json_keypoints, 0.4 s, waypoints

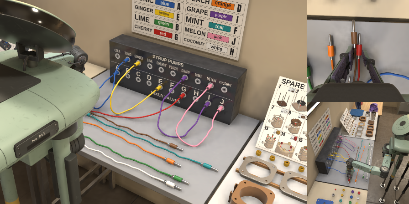R 625 341 23, 0 22 -98, 100 3 0, 25. Base. Camera -423 -712 923, 73 43 -52, 53 -85 4
{"arm": {"points": [625.9, 314.8, 139.9, 603.1, 340.5, 22.8, 647.8, 341.9, 22.9]}, "base": [0.0, 0.0, 0.000]}

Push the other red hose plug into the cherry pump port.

{"arm": {"points": [629.5, 316.8, 138.1, 618.3, 342.2, 20.9, 638.3, 342.8, 20.8]}}
